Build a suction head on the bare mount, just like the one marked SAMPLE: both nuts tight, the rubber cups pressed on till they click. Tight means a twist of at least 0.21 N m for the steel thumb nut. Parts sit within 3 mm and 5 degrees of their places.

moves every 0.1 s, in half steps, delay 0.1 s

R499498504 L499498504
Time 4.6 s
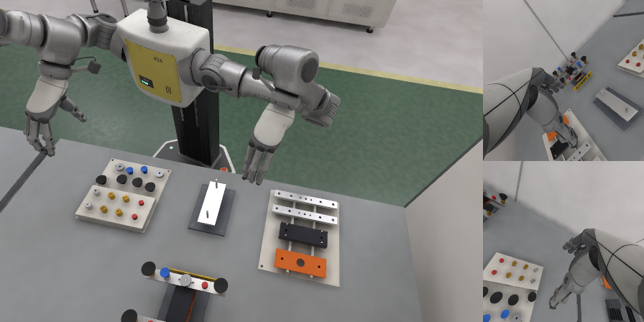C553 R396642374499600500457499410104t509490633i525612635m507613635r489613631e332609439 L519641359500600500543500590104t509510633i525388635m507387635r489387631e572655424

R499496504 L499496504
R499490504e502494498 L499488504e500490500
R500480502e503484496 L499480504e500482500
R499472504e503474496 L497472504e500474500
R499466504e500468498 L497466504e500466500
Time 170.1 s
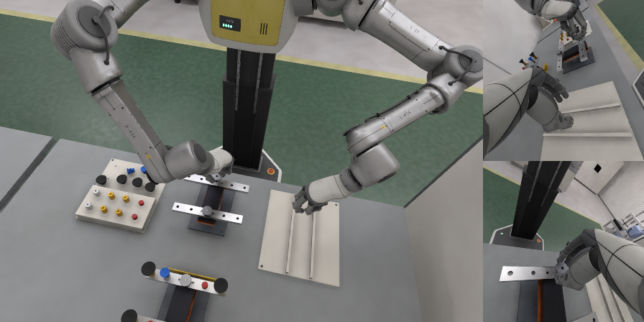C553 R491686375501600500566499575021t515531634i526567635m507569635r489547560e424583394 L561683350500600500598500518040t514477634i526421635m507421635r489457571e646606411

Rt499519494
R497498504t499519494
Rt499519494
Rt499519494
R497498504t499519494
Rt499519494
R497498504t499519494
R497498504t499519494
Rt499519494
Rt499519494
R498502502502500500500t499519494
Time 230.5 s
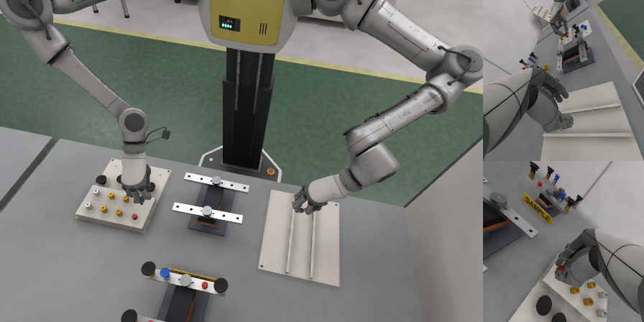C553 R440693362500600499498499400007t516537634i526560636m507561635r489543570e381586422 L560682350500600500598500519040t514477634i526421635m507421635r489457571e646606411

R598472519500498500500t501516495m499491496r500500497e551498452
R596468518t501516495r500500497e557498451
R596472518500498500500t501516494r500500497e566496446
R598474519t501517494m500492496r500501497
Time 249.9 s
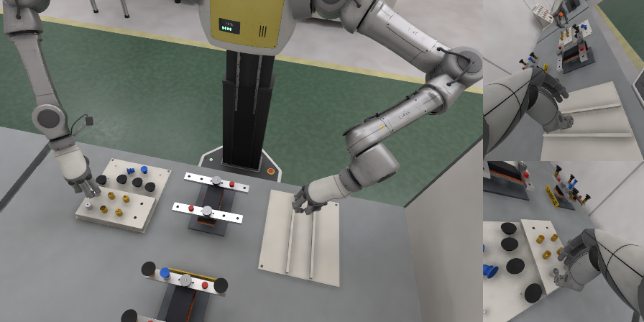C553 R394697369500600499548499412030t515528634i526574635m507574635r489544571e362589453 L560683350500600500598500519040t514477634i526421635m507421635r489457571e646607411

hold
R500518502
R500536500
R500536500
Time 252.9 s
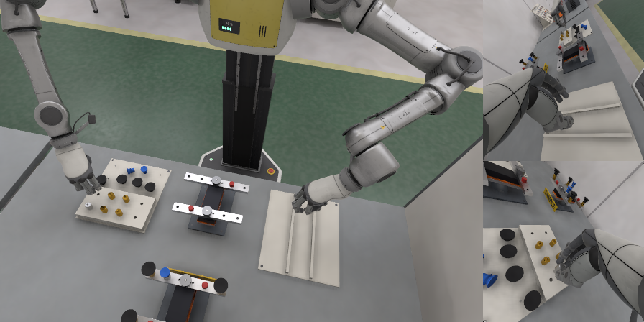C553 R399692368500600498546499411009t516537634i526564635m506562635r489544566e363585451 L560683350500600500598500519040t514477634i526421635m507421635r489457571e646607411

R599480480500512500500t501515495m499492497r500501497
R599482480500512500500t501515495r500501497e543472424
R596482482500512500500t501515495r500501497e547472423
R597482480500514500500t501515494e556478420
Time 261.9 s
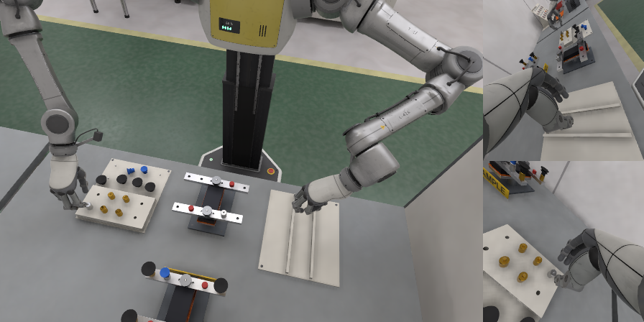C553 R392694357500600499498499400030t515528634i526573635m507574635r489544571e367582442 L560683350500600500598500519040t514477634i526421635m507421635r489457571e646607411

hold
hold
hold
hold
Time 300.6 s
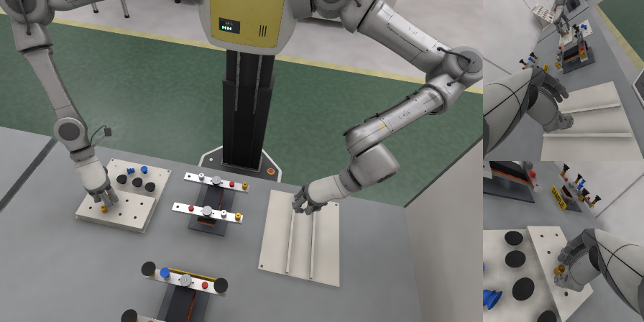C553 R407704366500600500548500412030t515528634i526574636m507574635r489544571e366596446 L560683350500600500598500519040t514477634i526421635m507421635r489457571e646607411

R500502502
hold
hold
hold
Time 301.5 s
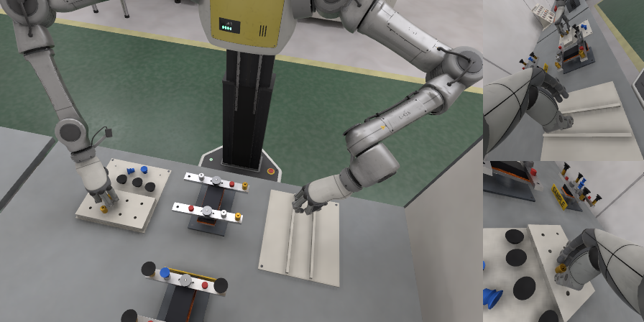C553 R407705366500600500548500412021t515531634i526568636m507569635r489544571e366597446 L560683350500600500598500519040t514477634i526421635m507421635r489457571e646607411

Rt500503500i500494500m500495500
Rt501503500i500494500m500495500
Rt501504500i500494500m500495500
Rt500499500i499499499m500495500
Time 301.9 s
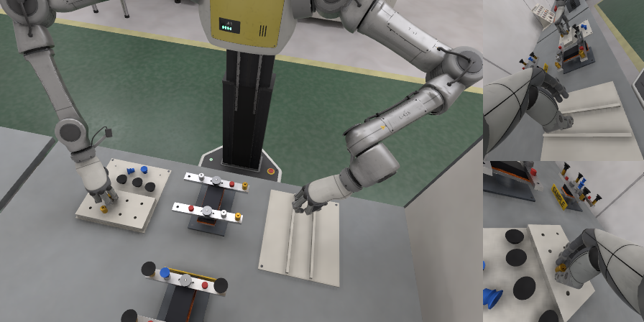C553 R407705366500600500548500412012t516534634i526561636m507563636r489544571e366597446 L560683350500600500598500519040t514477634i526421635m507421635r489457571e646607411

Rt500503499i499497499m499498499
Rt501511497i498495498m499497498r500500498
R499496504t501514496i499493498m499496497r500500497
R499490504t501513497r500500497
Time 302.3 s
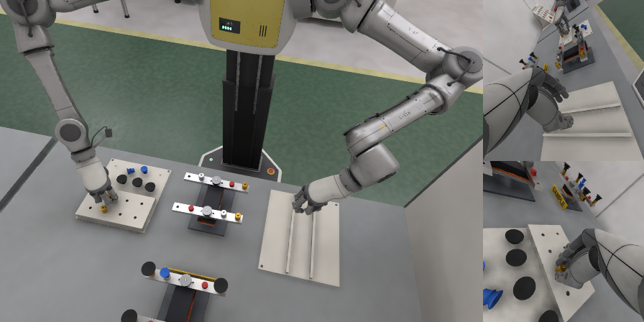C553 R407705366500600500548500412011t516534634i526561636m507562635r489544570e366597446 L560683350500600500598500519040t514477634i526421635m507421635r489457571e646607411

R502466502t501512497i499492498m500495498r500500497
R508440501498504500500t501512497r500500497
R536434494500510500500t501513496i498491497m500494498r500500497
R567444485500516500500t501515495m500493497r500500497e525442447 Le497502495
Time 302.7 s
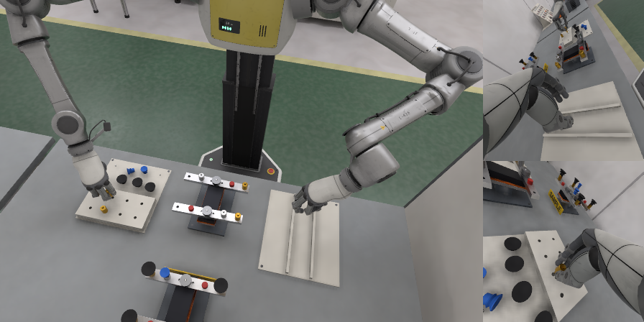C553 R408697366500600499546499411010t516535634i526560636m507562635r489544566e365591447 L560683350500600500598500518040t514477634i526421635m507421635r489457571e646607411

R589456476500520500500t501517495i497490496r500501497e538450429
R600464474502524500500t501517494m499493496r500501497e545462424
R602470474502524500500t501517494r500501497e549474425
R601472478500524502500t501517495e558482422
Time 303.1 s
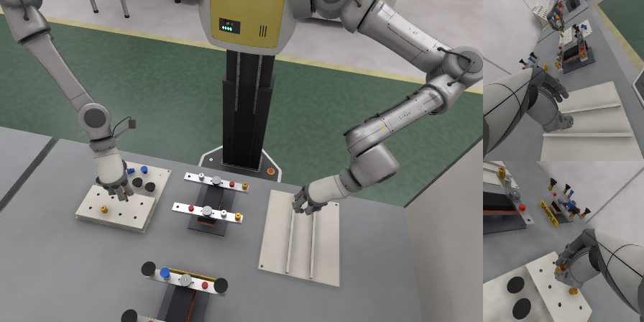C553 R428688361500600499531499405009t516536634i526560636m506561635r489545562e372580434 L560683350500600500598500519040t514477634i526421635m507421635r489457571e646607411

R601470478500524502500t501516495m500493497r500501498e564480421
R603470479500524500500t501516495r499502499e572488423
R603470479500524500500t500516495e577488426
R594472481500524502500t500516495e578492432
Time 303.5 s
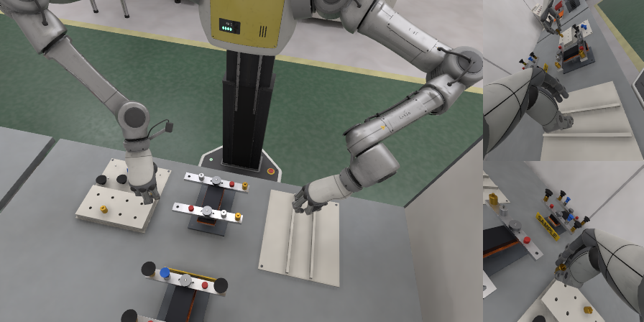C553 R450682355500600500513500401009t516536634i526560636m506561635r489546560e385576418 L560683350500600500598500519040t514477634i526421635m507421635r489457571e646607411

R571492486500518502500t500516495e559506449
R544516491500510500500t500516495e540522466
R519522497t500516495m500494497e523526482
R502516500t500516494e512518492
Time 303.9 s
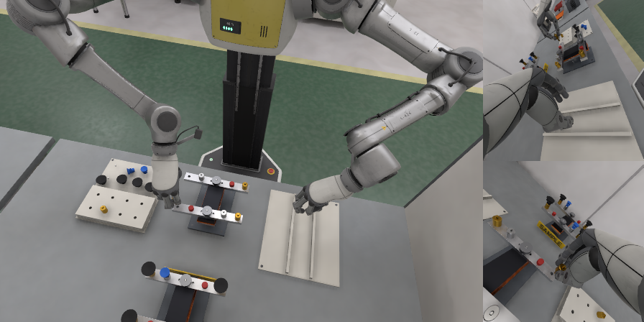C553 R464683352499600500501500400009t516536634i526560636m506561635r488547560e398578407 L561683350500600500598500518040t514477634i526421635m507421635r489457571e646607411

R497510504498500500500t500516494e505514497
R497504504t500516495
R500500502t500516495
Rt500516495
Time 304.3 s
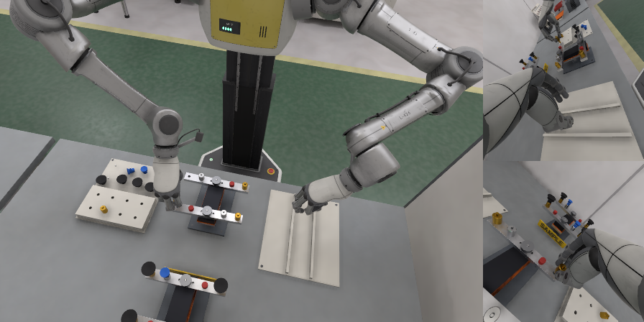C553 R464684352499600499501499400009t516535634i526560636m507561635r488547560e398579407 L561683350500600500598500519040t514477634i526421635m507421635r489457571e646607411

Rt500516495
Rt499516495
Rt499516495
Rt499517495
R497498504t499517495m500494498
R495498503t499516495
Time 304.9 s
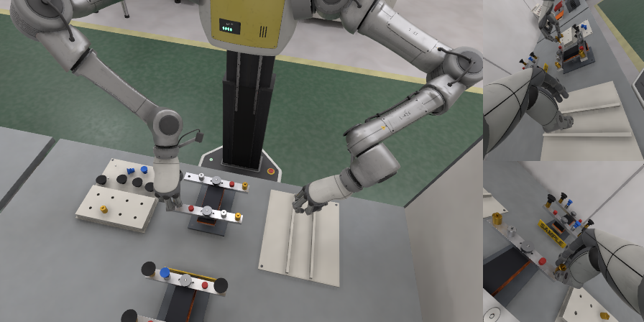C553 R464684352499600499501499400009t516535634i526560636m507561635r488547560e398579407 L561683350500600500598500519040t514477634i526421635m507421635r489457571e646607411

Rt499516495
R497498504t499516495
Rt499516495
Rt499516495
R500500502t499516495
R500504500496500497500t499516495
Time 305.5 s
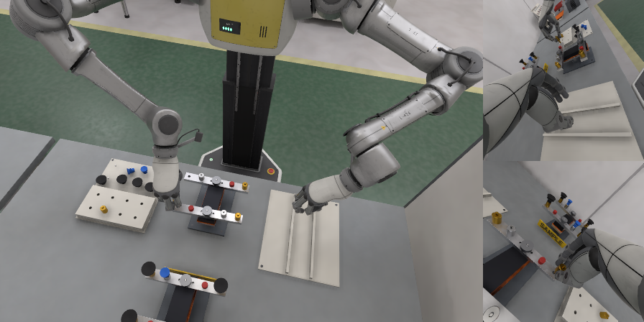C553 R463684352499600499501499400009t516536634i526560636m507561635r488547560e398579407 L561683350500600500598500519040t514477634i526421635m507421635r489457571e646607411

R500506500t499516495
R497508504t498516495
R499508504498500498500t498516495
R499508504t498516495
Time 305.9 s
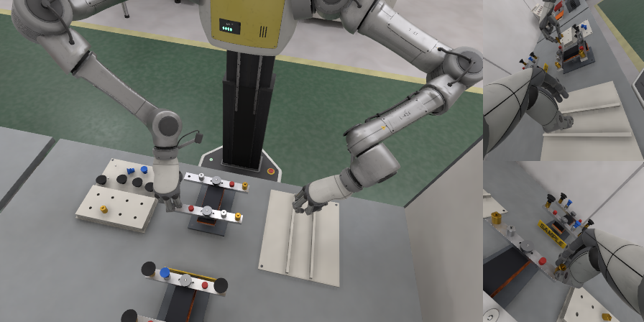C553 R463686352500600498501498400009t516536634i526560636m507561635r488547560e397582407 L561683350500600500598500519040t514477634i526421635m507421635r489457571e646607411

Rt498516495
R500502502t498516495
Rt498516495
Rt498516495
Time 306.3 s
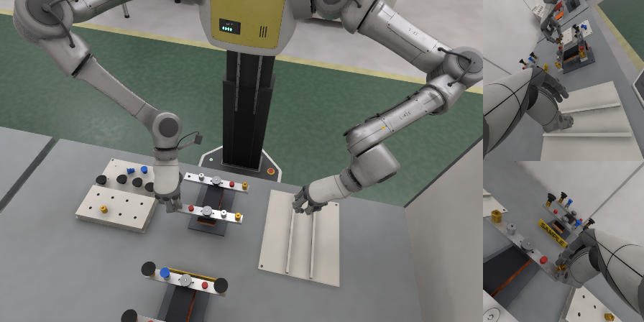C553 R463687352501600497501497400009t516535634i526560636m507561635r488547560e397584408 L561683350500600500598500518040t514477634i526421635m507421635r489457571e646607411

Rt498516495
R497500504t498516495
R497506504498500498500t498516495
R497512504t498516495
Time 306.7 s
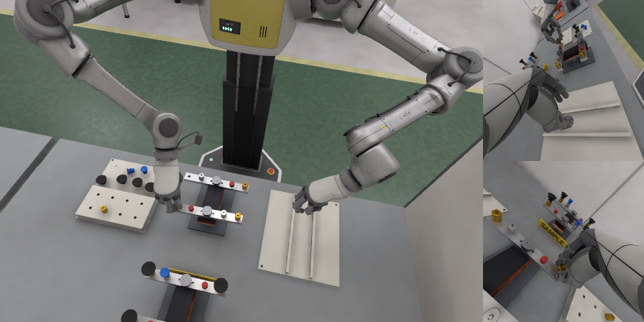C553 R463688352501600497501497400009t516535634i526560636m507561635r488547560e397584408 L561683350500600500598500519040t514477634i526421635m507421635r489457571e646607411

R499512504496500497500t498516495
R499508506t498516495
Rt498516494
R499500504t497516495
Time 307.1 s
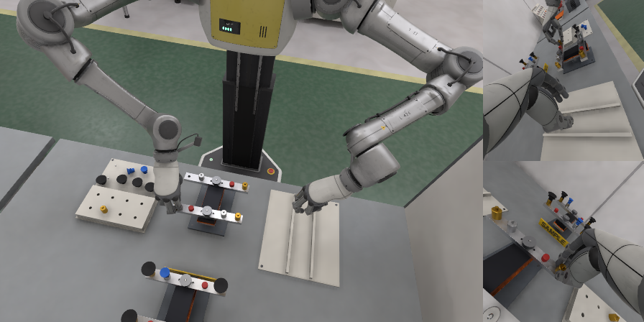C553 R463690352503600495501495400009t516536634i526560636m507561635r488547560e396588409 L560683350500600500598500519040t514477634i526421635m507421635r489457571e646607411

Rt497516495
Rt497516495
Rt498508498i499495498m500497499
Rt500500499i500500501m500499500
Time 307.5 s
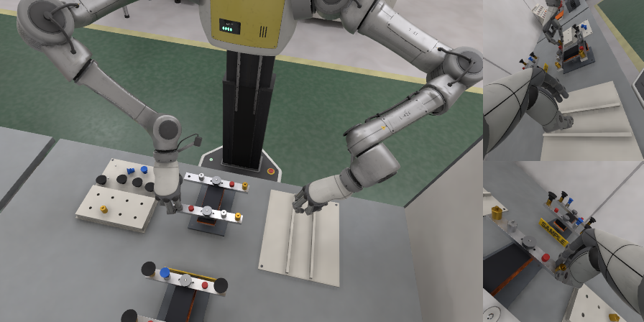C553 R463690352503600495501495400009t516536634i526560636m507562635r488547560e396588409 L561683350500600500598500519040t514477634i526421635m507421635r489457571e646607411

Rt500499500i500501500m500501500
hold
Rt500499500i499501499m500501500
Rm500501500
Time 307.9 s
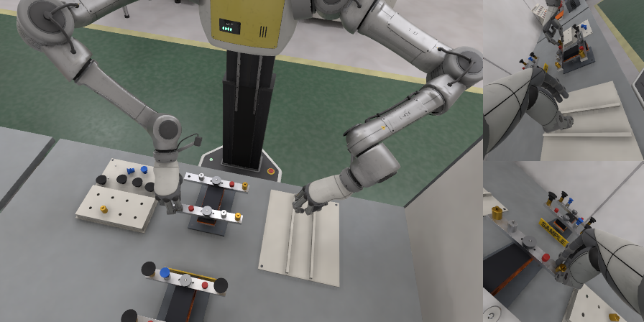C553 R463690352503600495501495400013t516534634i526562636m507564636r488547560e396588409 L561683350500600500598500519040t514477634i526421635m507421635r489457571e646607411

Rt499496500i500505500m500505500
Rt499493500i500511499m500511499r500498505
Rt499493500i500512499m500511499r500499505
Rt499496500i500507499m500506499r501499506
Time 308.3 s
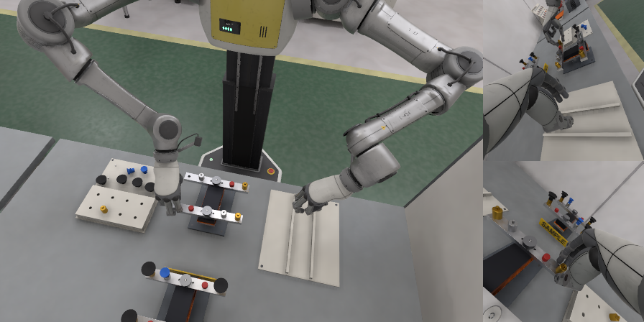C553 R463690352503600496501496400026t515529634i526570636m507571635r488546563e396588409 L561683350500600500598500519040t514477634i526421635m507421635r489457571e646607411

Rt500499500i500502500m500501500r501499506
Rt500501500
R498482502r500498504e503486496
R495454503m500499500r500499502e496460501
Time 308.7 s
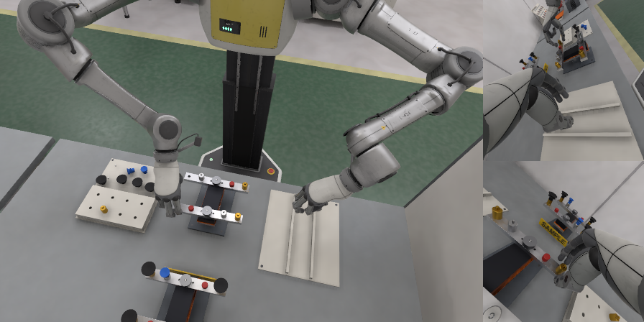C553 R463690352503600496501496400031t515527634i526574635m507575635r489544570e396588409 L561683350500600500598500519040t514477634i526421635m507421635r489457571e646607411

R473446504e484448513
R439462504
R410488505502502500500
R394506505504502501500e452492547
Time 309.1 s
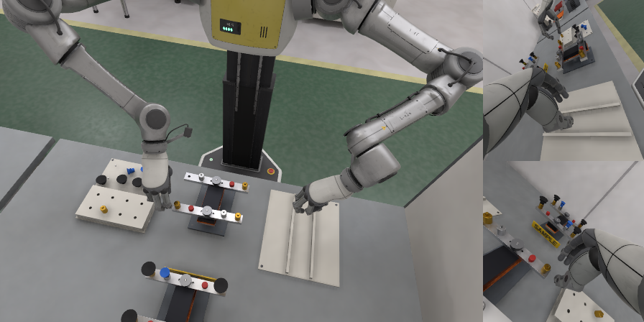C553 R455681352503600495501495400030t515527634i526574635m507574635r489543571e391579412 L561683350500600500598500519040t514477634i526421635m507421635r489457571e646607411

R390516504504502503500e456498545
R394516505e458500546
R393518506502502502500e462504544
R391518506502502502500e464506545
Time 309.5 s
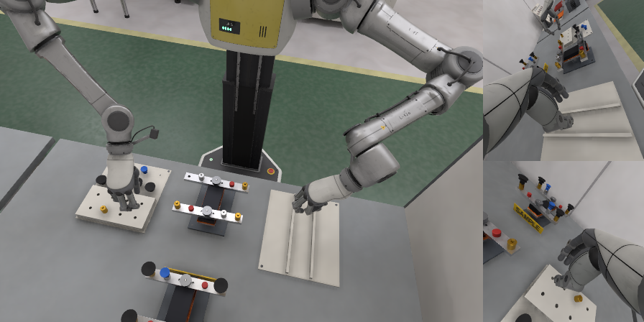C553 R431685353501600498499498400030t515527634i526574635m507574635r489543571e380578423 L560683350500600500598500519040t514477634i526421635m507421635r489457571e646607411

R390520506502502502500e469508541
R390520506502502502500e473512538
R414528506e481524527
R455540505e492536509
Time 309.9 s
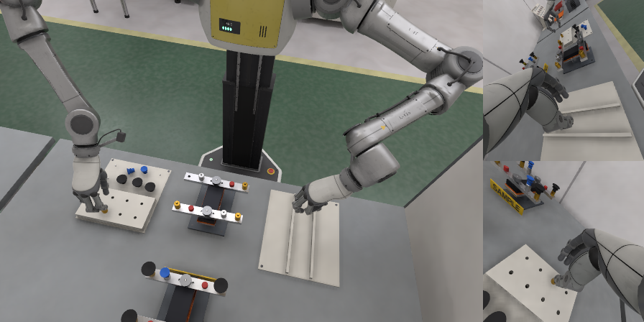C553 R407690354500600499498499400030t515527634i526574635m507574635r489543571e372579433 L560683350500600500598500519040t514477634i526421635m507421635r489457571e646607411

R485536504500502500500e500536498
R497518504
R502502502
hold
